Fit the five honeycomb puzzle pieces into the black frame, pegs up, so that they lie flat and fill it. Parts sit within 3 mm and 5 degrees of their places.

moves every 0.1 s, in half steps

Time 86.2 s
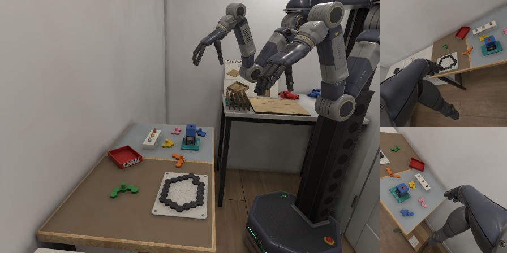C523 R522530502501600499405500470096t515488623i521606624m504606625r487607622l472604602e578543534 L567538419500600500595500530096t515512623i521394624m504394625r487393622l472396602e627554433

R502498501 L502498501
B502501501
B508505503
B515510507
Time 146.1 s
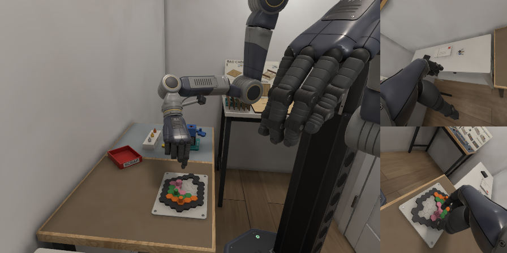C523 R497590394501600494529494404012t515528625i515566625m507544574r490541566l479539560e556547452 L537523314500600501584500554096t515512623i521394624m504394625r487393622l472396602e591539343

R516468563502534501500
R516468563501534498500
R516468563501534498500
R516466563502532501500
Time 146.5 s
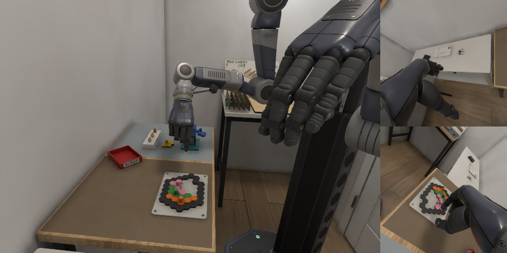C523 R500583408500600494503494400012t515528625i515566625m507544574r490541566l479539560e570546452 L537523314500600501584500554096t515512623i521394624m504394625r487393622l472396602e591539343

R516468563502532501500
R516472561502534499500
R514478560502534499500
R512486560501534498500
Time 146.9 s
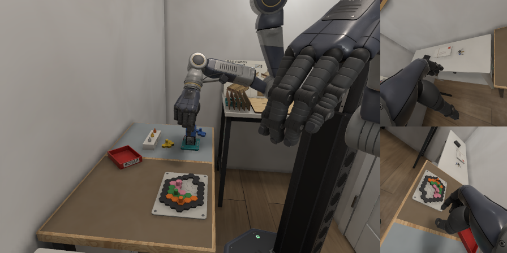C523 R504576423498600496474496404012t515528625i515566625m507544574r490541566l479539560e581544450 L537523314500600501584500554096t515512623i521394624m504394625r487393622l472396602e591539343

R513492558500534500500
R511496555502532501500
R511500555502532499500
R511500555501534498500
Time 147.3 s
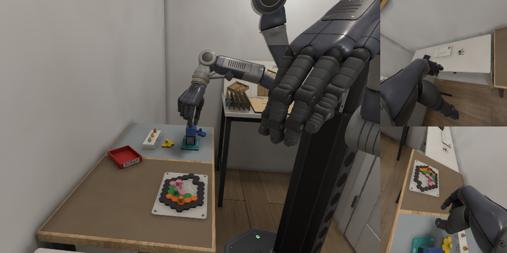C523 R506575434498600497453496412012t515528625i515566625m507544574r490541566l479539560e589542446 L537523314500600501584500554096t515512623i521394624m504394625r487393622l472396602e591539343

R511498555500534500500
R513498556502534501500
R513498556502534499500e514490471
R513498556501534498500
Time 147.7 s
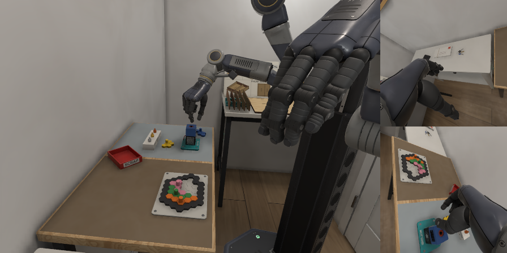C523 R508575448498600498429497430012t515528625i515566625m507544574r490541566l479539560e594539440 L537523314500600500584500554096t515512623i521394624m504394625r487393622l472396602e591539342

R511498555500534500500
R511500555500532500500
R513500556501532498500
R513498556502534499500
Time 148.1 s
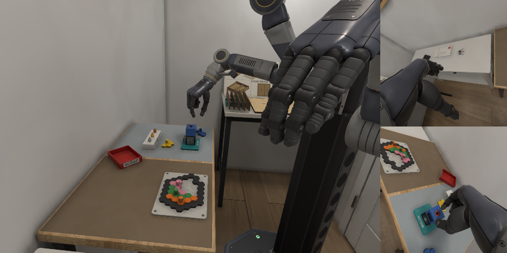C523 R510575458498600498415497448012t515528625i515566625m507544574r490541566l479539560e595537436 L537523314500600501584500554096t515512623i521394624m504394625r487393622l472396602e591539342

R513498556502534499500
R511500555500534500500
R511506555500534500500
R512516553501534498500
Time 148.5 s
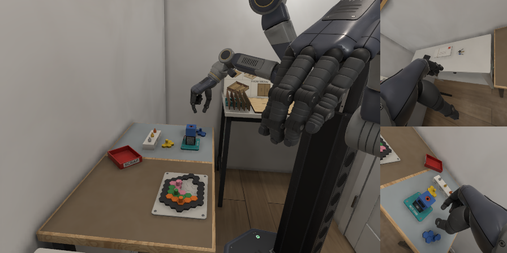C523 R513575472498600499403498475012t515528625i515566625m507544574r490541566l479539560e594537432 L537523314500600501584500554096t515512623i521394624m504394625r487393622l472396602e591539342

R511528551501534498500
R509536550500534500500
R508540546500534500500
R509542542502532499500e489500487
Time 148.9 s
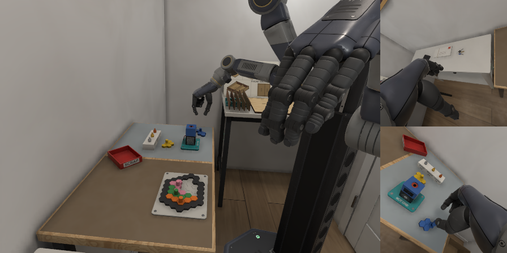C523 R515583482499600499400499501012t515528625i515566625m507544574r490541566l479539560e592537430 L537523314500600501584500554096t515512623i521394624m504394625r487393622l472396602e591539342

R509542536502526499500
R506538524500518500500
R504538514500510500500
R502538507
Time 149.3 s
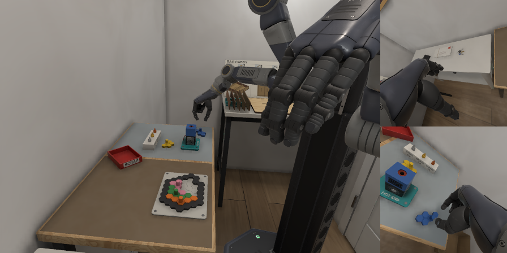C523 R516592488500600499401500516012t515528625i515566625m507544574r490541566l479539560e590537428 L537523314500600501584500554096t515512623i521394624m504394625r487393622l472396602e591539342

R501534502
R501526502500500500500
R502516501
hold
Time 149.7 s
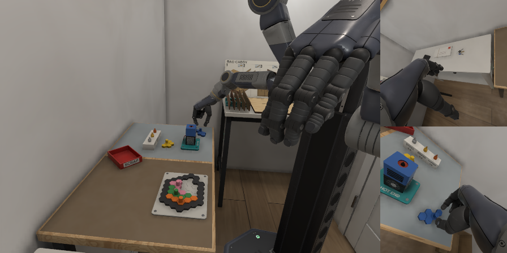C523 R516598488500600499401500516012t515528625i515566625m507544574r490541566l479539560e590538429 L537523314500600500584500554096t515512623i521394624m504394625r487393622l472396602e591539342

hold
hold
R500506500
R498514499
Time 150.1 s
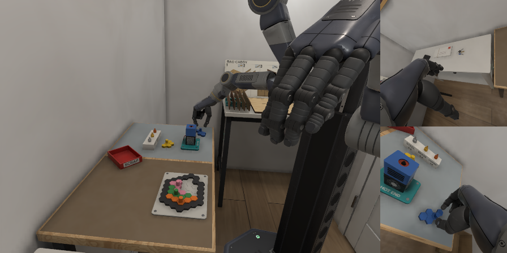C523 R516599488500600499401500516012t515528625i515566625m507544574r490541566l479539560e590538429 L537523314500600500584500554096t515512623i521394624m504394625r487393622l472396602e591539342

R498520501
R499522502
R502518501
R502510501
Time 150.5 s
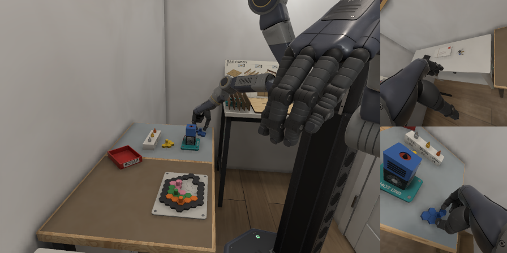C523 R515603488500600499401500516012t515528625i515566625m507544574r490541566l479539560e590538430 L537523314500600500584500554096t515512623i521394624m504394625r487393622l472396602e591539342

R501506502
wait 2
R502498501
Rt500505500i500496500
Rt500506500i500495500
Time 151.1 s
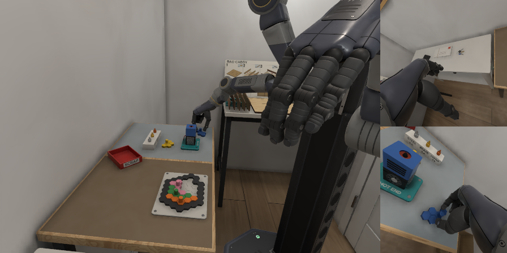C523 R515604488500600499401500516011t515528625i515566626m507544574r490541566l479539560e590538430 L537523314500600500584500554096t515512623i521394624m504394625r487393622l472396602e591539342

Rt500506500i500495500
Rt500506500i501494500
Rt500505500i501495500
Rt500505500i501494500
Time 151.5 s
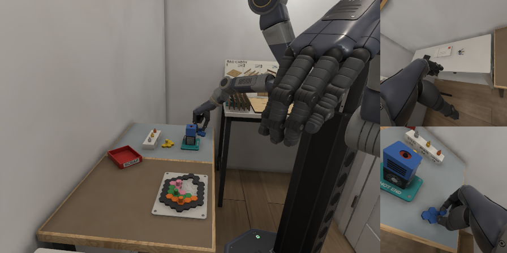C523 R515604488500600499401500516001t515535625i516560626m507544574r490541566l479539560e590538430 L537523314500600500584500554096t515512623i521394624m504394625r487393622l472396602e591539342

Rt500504499i500496499
Rt500509496i501491496m500500498r500500498l500500498
Rt501514494i502486494m500500497r500500497
R502500501t502515494l501500497
